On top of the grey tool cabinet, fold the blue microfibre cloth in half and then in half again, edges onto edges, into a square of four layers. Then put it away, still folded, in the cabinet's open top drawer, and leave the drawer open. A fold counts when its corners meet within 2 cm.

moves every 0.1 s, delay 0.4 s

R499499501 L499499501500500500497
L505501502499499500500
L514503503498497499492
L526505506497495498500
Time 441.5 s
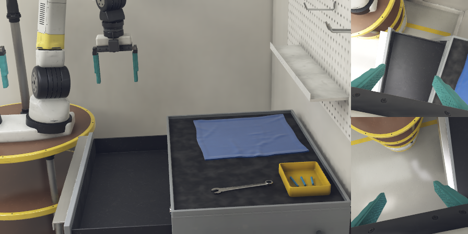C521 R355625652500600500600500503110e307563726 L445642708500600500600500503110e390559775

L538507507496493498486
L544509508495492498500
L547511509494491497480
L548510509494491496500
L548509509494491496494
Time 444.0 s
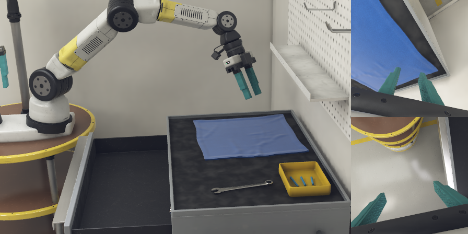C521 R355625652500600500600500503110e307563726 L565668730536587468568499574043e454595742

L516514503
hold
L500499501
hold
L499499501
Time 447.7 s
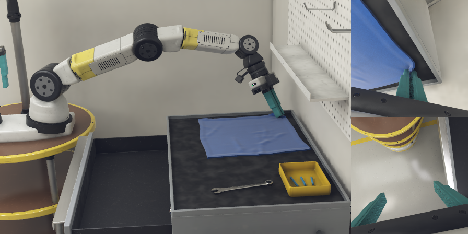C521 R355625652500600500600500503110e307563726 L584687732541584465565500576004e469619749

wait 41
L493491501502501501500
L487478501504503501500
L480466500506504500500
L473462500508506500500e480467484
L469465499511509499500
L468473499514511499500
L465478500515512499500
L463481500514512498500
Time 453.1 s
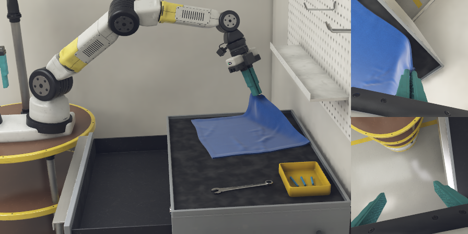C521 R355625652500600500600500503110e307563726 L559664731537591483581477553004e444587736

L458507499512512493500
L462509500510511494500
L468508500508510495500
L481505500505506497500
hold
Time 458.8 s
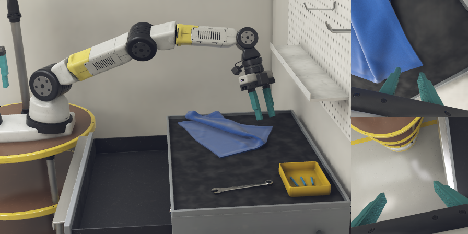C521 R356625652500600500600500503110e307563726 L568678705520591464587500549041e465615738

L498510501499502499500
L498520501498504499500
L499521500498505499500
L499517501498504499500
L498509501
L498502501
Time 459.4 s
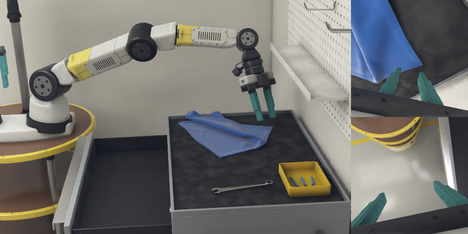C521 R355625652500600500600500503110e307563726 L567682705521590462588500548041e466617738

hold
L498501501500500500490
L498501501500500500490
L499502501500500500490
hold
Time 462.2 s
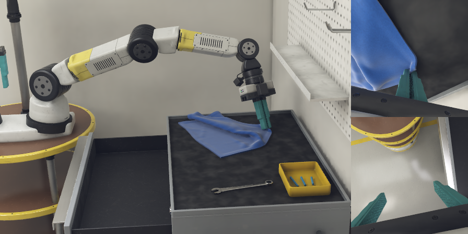C521 R355625652500600500600500503110e307563726 L567687705520589459590500543004e466618739

L494481495503496499500
L491469490504494498500
L487463487505493498500
L486466486507491497500e475476473
L487473486509488496500
L486477484510486496500
L485479484511486496500
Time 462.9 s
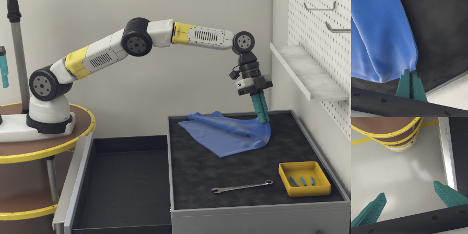C521 R355625652500600500600500503110e307563726 L564676700525591466586495550004e460607733

L483482482511487496500
L482484480511487496500
L481487479511487497500
L480492478511487497500
L479497477511486496500
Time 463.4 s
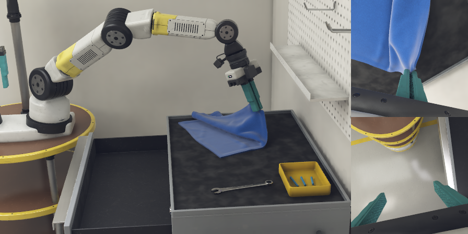C521 R355625652500600500600500503110e307563726 L557664691536593490572479567004e446599716

L478502475510486495500
L477508475509487494500
L477514476508487493500
L478520476506489494500
L479525478504491496500
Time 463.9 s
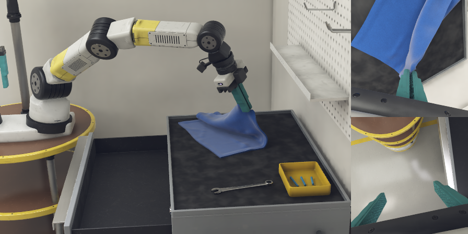C521 R355625652500600500600500503110e307562726 L546661677541589518551461577004e437605699

L483524483503493497500
L487519487502496498500
L492510494501498499500
L496502499
hold
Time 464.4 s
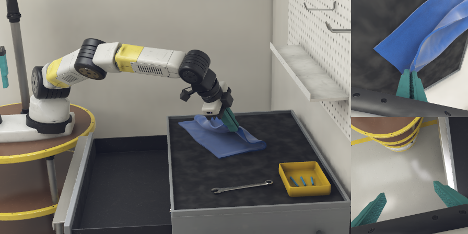C521 R355625652500600500600500503110e307562726 L536672664544582536532448580004e430618686

hold
hold
hold
L499499502
L499499503
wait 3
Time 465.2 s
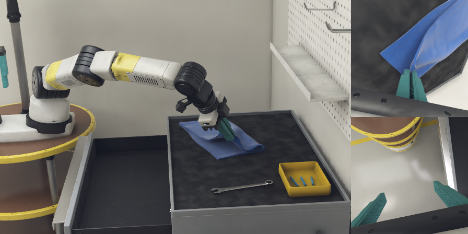C521 R355625652500600500600500503110e307562726 L534675662544582537530448580004e429620684

hold
L495506500
L492513498
L494516498
L497515500500500500522
L499509502
hold
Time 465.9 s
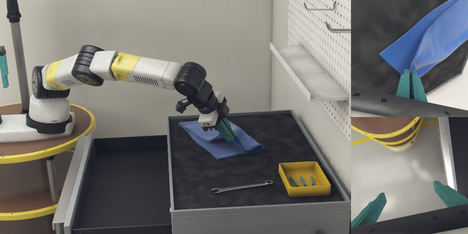C521 R355625652500600500600500503110e307562726 L533677662544582537530448580004e427620683

hold
hold
hold
hold
hold
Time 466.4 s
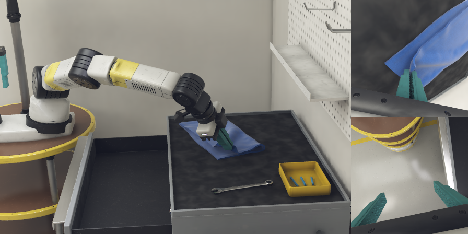C521 R355625652500600500600500503110e307562726 L532683661544582537531448579019e427621682

L497488500
L495478498499499500503
L495476498497496500500
L496480500495493500506
L497488501493490500500
L498496501492487501500
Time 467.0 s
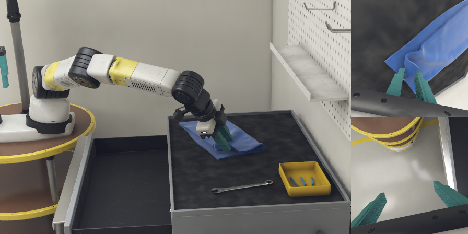C521 R355625652500600500600500503110e307562726 L531678661544582537530448580026e427620683

L499500502491486501500
L499501502490486501505
L498499501490486501500
L499500502491486501500
L499501502491486501500
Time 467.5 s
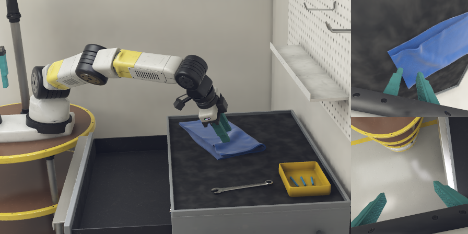C521 R356625652500600500600500503110e307562726 L531673660536587534513459591032e433620687

L499501502490486501505
L500500502490486500500
L500499502490487500503
L499500502490487501500
L499500502491487501500
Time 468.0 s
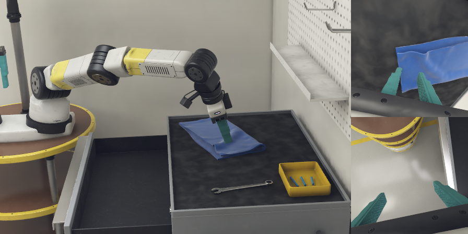C521 R355625652500600500600500503110e307562726 L531674660527593526487477596042e440622692

L499500501493489501500
L499499501495492500500
L499499501497496500500
hold
hold
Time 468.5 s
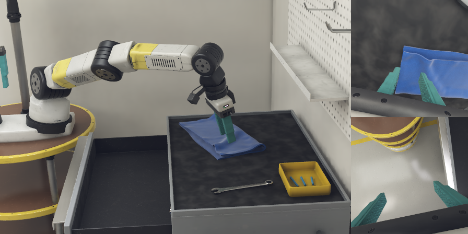C521 R355625652500600500600500503110e307562726 L532675660521596517466491593045e442619694

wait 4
L498499502
hold
L498499501
hold
hold
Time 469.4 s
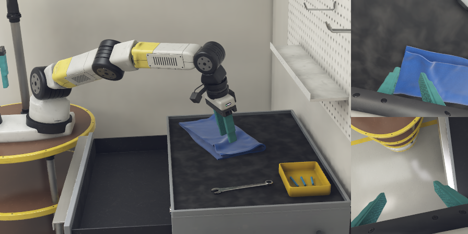C521 R355625652500600500600500503110e307562726 L532675660520597514461495592045e443619695

L504506504501501497500e496505494
L510514505502502495500e493506490
L511520505502502494500e494507491
L510522505501501495500e494508491
L505520503
L501514502
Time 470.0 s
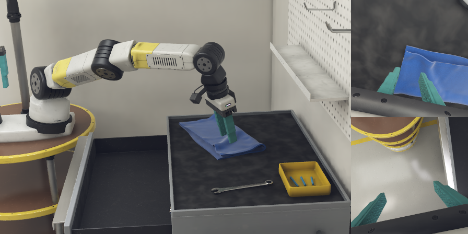C521 R355625652500600500600500503110e307562726 L533677661523596515461494592045e441620693

L499507501500501499500
hold
hold
L499501501500499500490
L499500501500499500490
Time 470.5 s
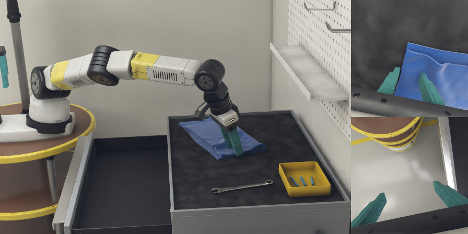C521 R355625652500600500600500503110e307562726 L537687662528595517462495593045e438622690

L498500501499500500490
hold
hold
L499501501500500500490
L499501501500500500490
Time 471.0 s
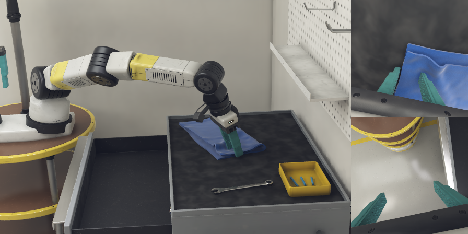C521 R355625652500600500600500503110e307563726 L537687662529594517462494592045e439622690

L499501501499500500490
hold
L499500501500500500490
L499501500500500500497
L499501501
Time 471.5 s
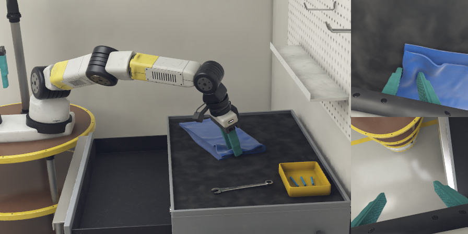C521 R355625652500600500600500503110e307563726 L537687662529594517463495593036e438622690

hold
hold
L498501501499500500490
L498501501499500500490
L499501501500500500493
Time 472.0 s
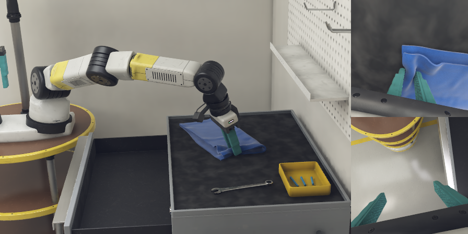C521 R355625652500600500600500503110e307563726 L537687662529594517463495593023e438622690

L499501501500500500493
L498501501500500500493
hold
hold
hold
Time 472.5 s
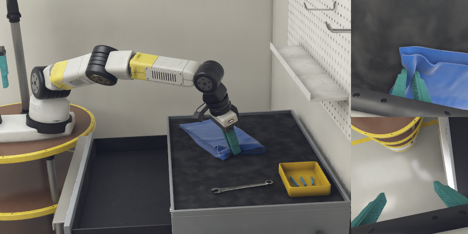C521 R355625652500600500600500503110e307563726 L537687662529594517463495593015e438622690

hold
hold
L499501501499500501495
L499501501499500501495
hold
hold
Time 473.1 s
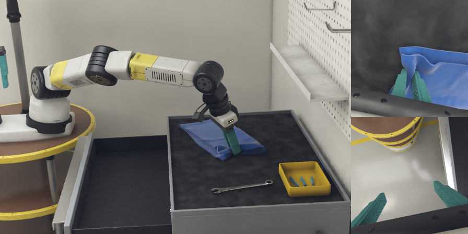C521 R355625652500600500600500503110e307563726 L537687662529594517463495593009e438622690

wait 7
L497491506498500500500
L496480511496501500500
L494468516494502500500
L492462520492502500500
L490463525488503500500
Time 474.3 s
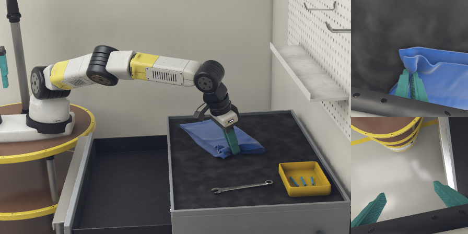C521 R355625652500600500600500503110e307563726 L537687662528594516463495593007e439622690

L489468527484504501500
L488472530482504501500
L488476532482504501500
L486481535483503501500
L486486537483503501500e493469544
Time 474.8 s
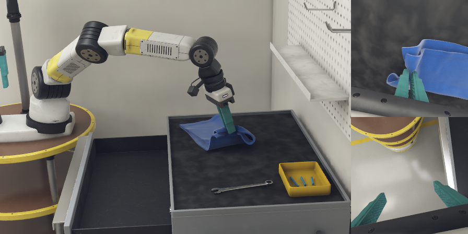C521 R355625652500600500600500503110e307562726 L533670672529596499467511594007e428595701

L486493538482503501500
L486500539482502501500
L485507539482501501500
L485514538483501501500
L487522535487501501500
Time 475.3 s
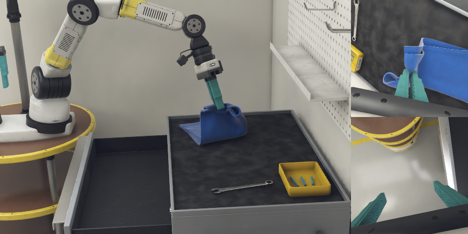C521 R355625652500600500600500503110e307563726 L526660691527590465473542587007e423575726

L488527532490501500500
L490526525493501500500
L493520520495500501500
L495511511497500501500
hold
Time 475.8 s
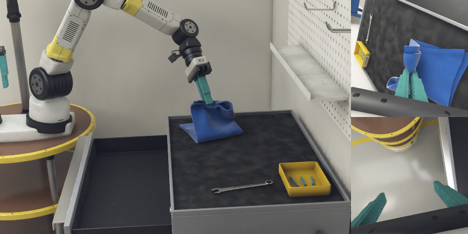C521 R355625652500600500600500503110e307563726 L519668710525576440474565572006e427572741

hold
hold
hold
L499499501
hold
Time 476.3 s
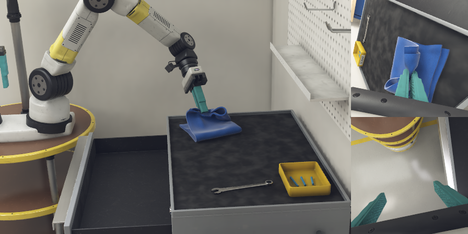C521 R355625652500600500600500503110e307563726 L516676717525572435474569567006e431574742

L500499501
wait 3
L493500502497500499500
L488502503494500498500
L489506503493501497500
L492510501493501497500
